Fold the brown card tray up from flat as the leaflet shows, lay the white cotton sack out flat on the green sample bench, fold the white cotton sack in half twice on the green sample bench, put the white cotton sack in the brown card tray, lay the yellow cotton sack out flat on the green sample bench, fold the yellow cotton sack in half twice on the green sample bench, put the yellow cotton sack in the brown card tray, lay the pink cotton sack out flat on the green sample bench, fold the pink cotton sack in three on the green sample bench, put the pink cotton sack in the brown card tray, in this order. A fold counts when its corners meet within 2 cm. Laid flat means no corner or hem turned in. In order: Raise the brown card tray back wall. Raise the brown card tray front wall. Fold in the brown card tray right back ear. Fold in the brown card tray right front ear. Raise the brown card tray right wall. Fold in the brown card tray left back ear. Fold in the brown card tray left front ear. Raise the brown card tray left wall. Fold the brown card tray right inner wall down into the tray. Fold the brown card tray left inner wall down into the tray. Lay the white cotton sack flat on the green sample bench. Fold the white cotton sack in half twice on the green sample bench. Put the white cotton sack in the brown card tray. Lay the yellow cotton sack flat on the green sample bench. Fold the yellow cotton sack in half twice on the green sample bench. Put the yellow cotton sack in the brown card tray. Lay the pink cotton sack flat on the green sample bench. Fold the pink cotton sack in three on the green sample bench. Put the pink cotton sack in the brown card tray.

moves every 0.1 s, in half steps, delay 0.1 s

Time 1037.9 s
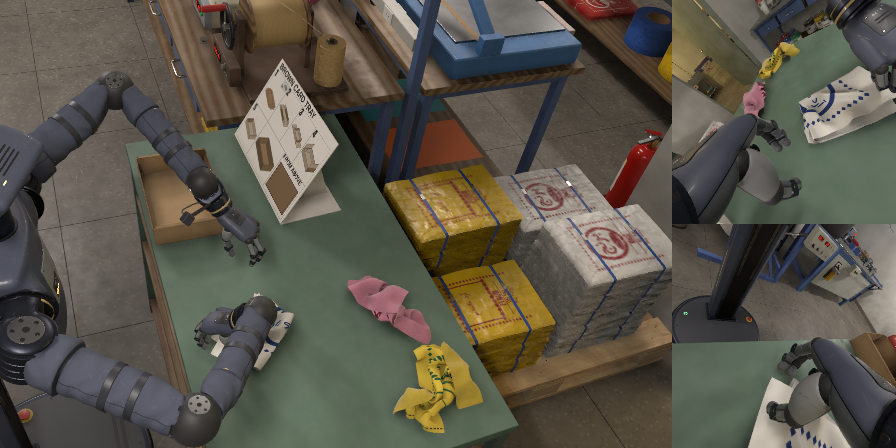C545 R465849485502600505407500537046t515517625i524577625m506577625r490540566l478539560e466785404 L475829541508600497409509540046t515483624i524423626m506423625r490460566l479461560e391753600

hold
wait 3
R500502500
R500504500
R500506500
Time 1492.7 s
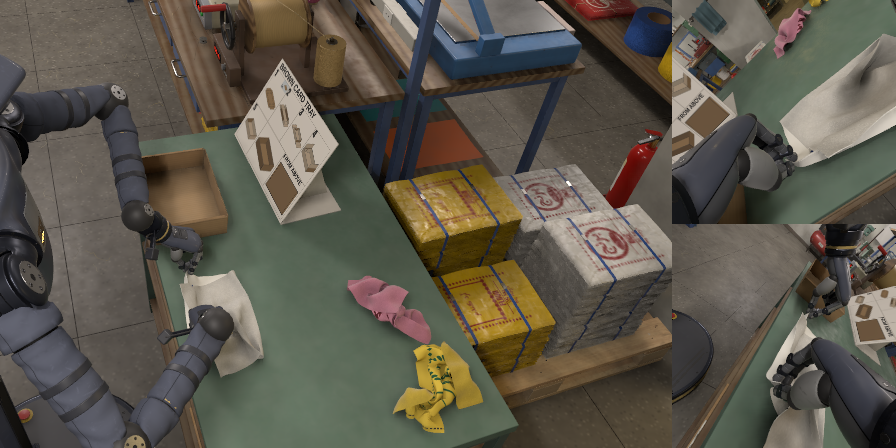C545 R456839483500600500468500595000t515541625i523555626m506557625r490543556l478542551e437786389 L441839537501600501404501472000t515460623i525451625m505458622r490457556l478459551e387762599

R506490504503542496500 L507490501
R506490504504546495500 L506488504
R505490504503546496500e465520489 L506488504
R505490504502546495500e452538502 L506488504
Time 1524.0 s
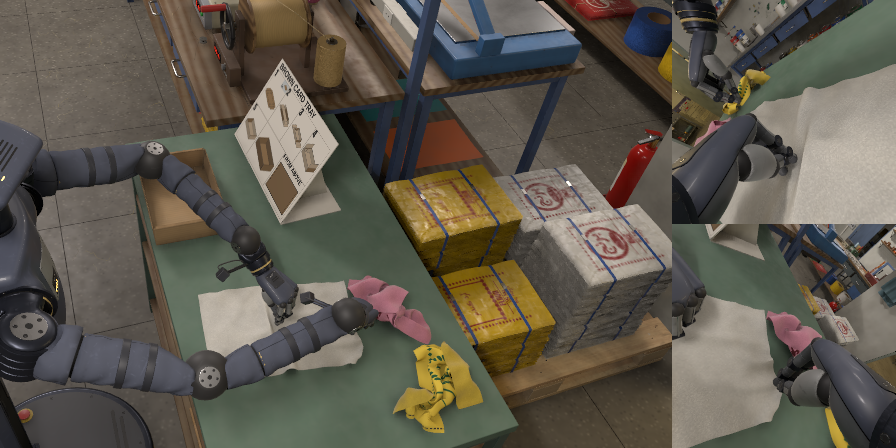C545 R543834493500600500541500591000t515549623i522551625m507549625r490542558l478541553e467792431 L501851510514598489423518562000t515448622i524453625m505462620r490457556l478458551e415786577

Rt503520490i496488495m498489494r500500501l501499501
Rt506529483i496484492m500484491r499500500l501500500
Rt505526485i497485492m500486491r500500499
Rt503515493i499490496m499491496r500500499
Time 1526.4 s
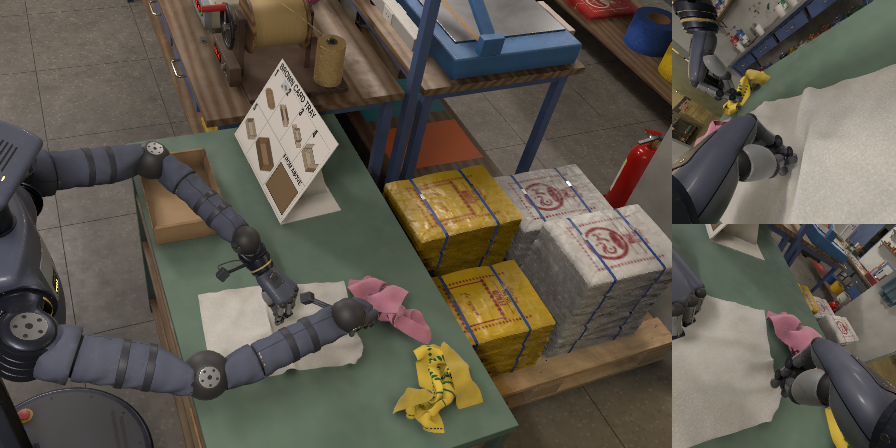C545 R543834493500600500541500591000t515557619i524546624m505541620r490543558l478541552e467792431 L501851510514598489423518562000t515448622i524453625m505462620r490457556l478458551e415786577

Rt503517490
Rt504519488i496488494m499494497
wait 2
Rt504517490i497488494m500497498l501499501
Rt504516490
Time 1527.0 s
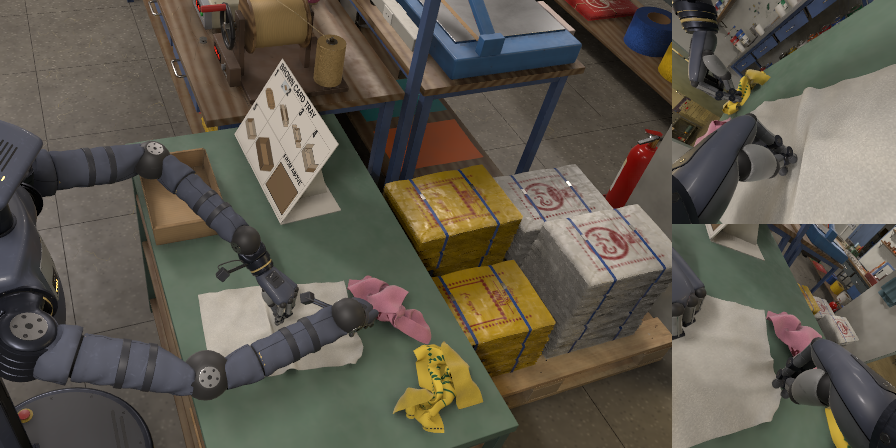C545 R543834493500600500541500591000t514557619i522547624m505540619r490542557l478542552e467792431 L501851510514598489423518562000t515448622i524453625m505462620r490457556l478458551e415786577

Rt504517490
Rt504519488i495489494m500495497
Rt504520487i494489494m500494496
Rt504519487
Rt504518488l500501500 L500500500m498510493
Rt504516489i495490495m500495497 L500482500t504476485i495513493m499504496r500500501l501501501
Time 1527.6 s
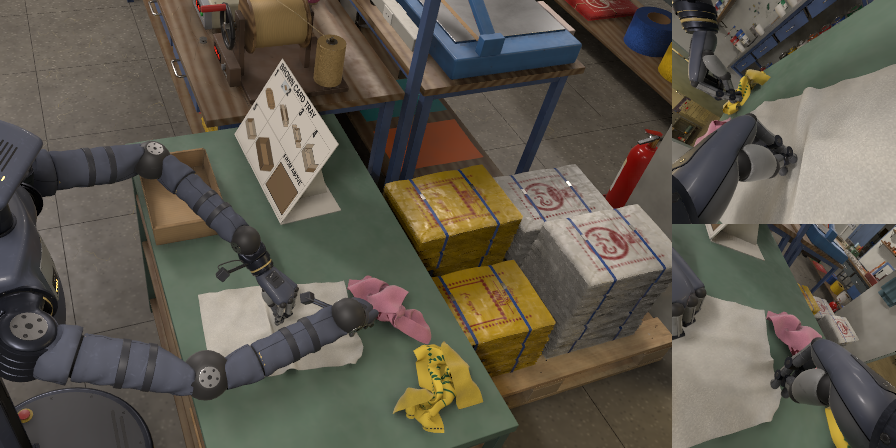C545 R543834493500600500541500591000t515560618i524545623m505540619r490542557l479541552e467792431 L501851510514598489423518562000t515448622i524453625m505462620r490457556l478458551e415786577

R498496496500498500500t503516489 L497460499t502500498i499499499m501488503r500501504l501503503
R488480481500496500500t504517488i495489494m499494496 L487452493t500520502i500486500m501477505r500501506l501502507
R476462463500494500500t505519487i496485492m499493496 L475458486501496497500t500524503i501486501m501480505r500501504l500501504
R466446443500490500500l500500499 L464474478500494496500i501487501m501481506l500500503
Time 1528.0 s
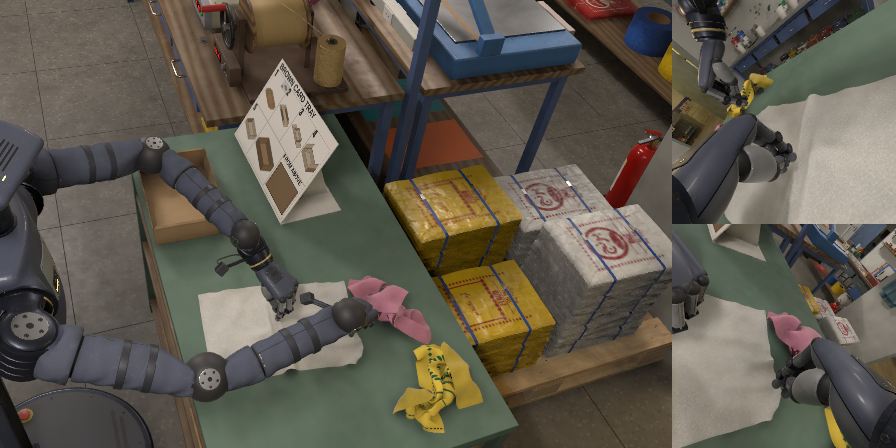C545 R542833492500600500540500592000t514560618i522546624m505540619r490542557l478542552e467792429 L500845510514598489423518562000t515447620i524448625m505458618r490458560l479461555e414783579

R461434432500486500500t504517488i496487493m499494496 L458490474500492496500i499494500m501485505r500500502l500500502e490488516
R459430429500486500500t504515491i496489495m500496498 L455500474500492496500l500501502e489500514
R457428430501486502500i496488494l500500501 L454498472499492494500l500500502
R457428428499486503500i496489495 L453500474499492494500r500500502
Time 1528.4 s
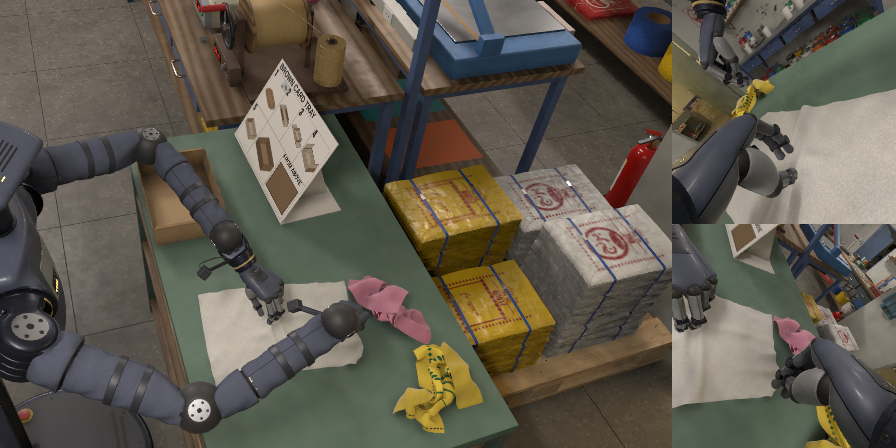C545 R534819478501600500532500595000t516560618i524546623m505540619r490542557l478542551e466792412 L491841505518598490421520558019t515470624i524436625m506437625r490459563l479461558e412780582

R457428428499486503500t502510494i495493496m500497498 L453500474500492496500
R459428429500486500500t504511493i497490495r500500501l501499500 L455500474498492496500r500501501
R459428429500486500500t505513491i498487493m500496497 L455500474500490496500r500501501
R460430431499486503500t505516489i497486493m500495496 L455500474500492496500
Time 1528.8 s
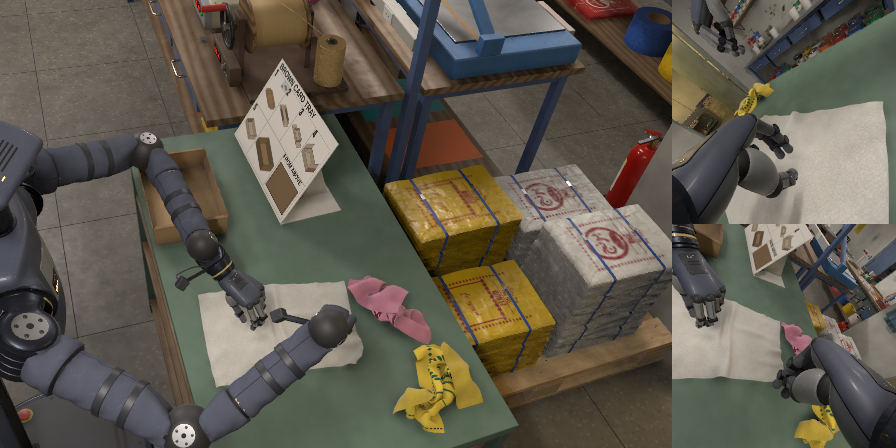C545 R524804463501600500522500598000t514561617i521546624m505540619r490542557l478541552e463788398 L482841499522597490418524552020t515471624i523436625m507436625r490459565l478461559e409787585

R462434434499488503500t506518488i497485492m499494496r499500499 L459502476500492496500e494526496
R472452454501490502500t505519487m499493496l500501500 L471512483500494496500e495524496
R485472474t504515490i496488494m499495498 L483524489e495524496
R495490491t503512493i497490495m500497499 L494532496
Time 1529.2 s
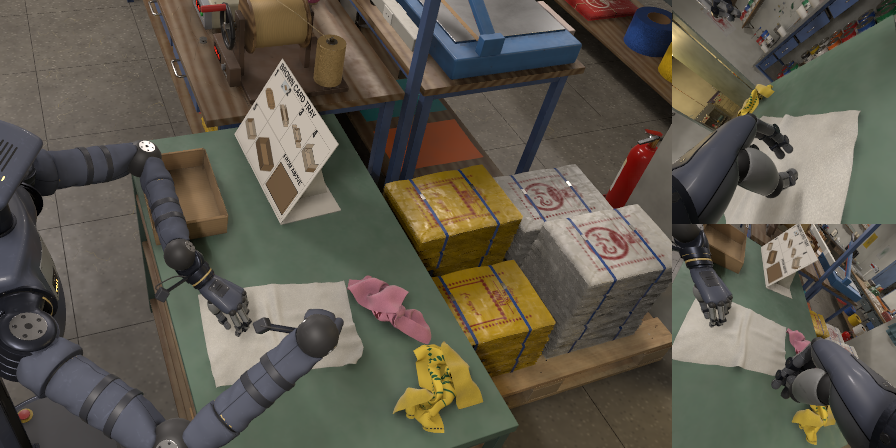C545 R517791450501600500514500599000t515562617i523545623m505539619r490542558l479541552e460783390 L474842495526596492416527547020t515471624i523436625m507436625r490460566l478461559e407793584

Rt502508495i497491496m500499499 L498534501
R500500500t502506496i498491496m500500499r500500501l500499501 L501530502
Rt505512492i498488494m500497498 L500522500
Rt504514491i496487494 L500510500
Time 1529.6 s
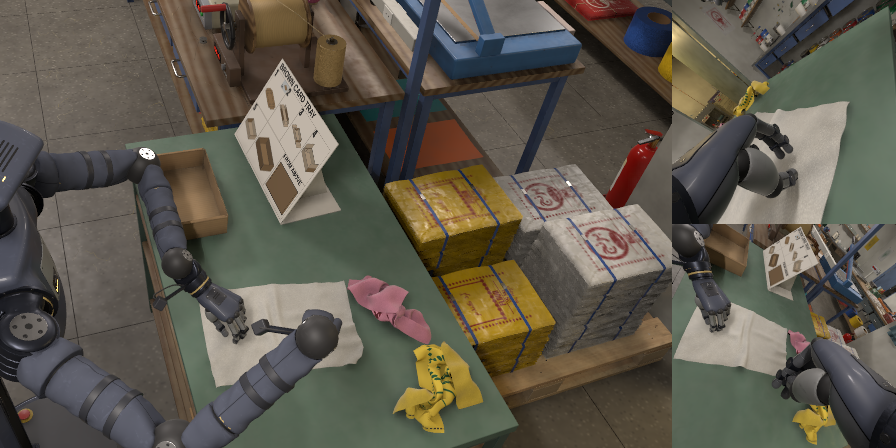C545 R516789448500600500513500599000t515562617i523546624m505539619r489542557l478541552e459782389 L472849494526596492416527547020t515471624i523436625m507436625r490460566l478461559e406798583

Rt504516489i495487493m499495497r500500499l501500499
Rt505514491l501501499
Rt504510494i497488494m500498499
Rt502508495i497491495m500499500
